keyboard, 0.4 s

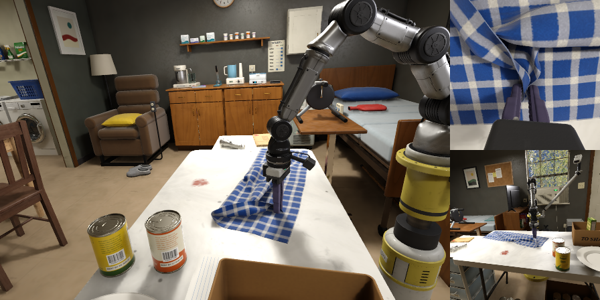R 130 403 597, 0 100 0, 55 0 83, 9. Camera 419, -2 34 94, 100 6 0

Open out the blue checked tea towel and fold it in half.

> r2 x1
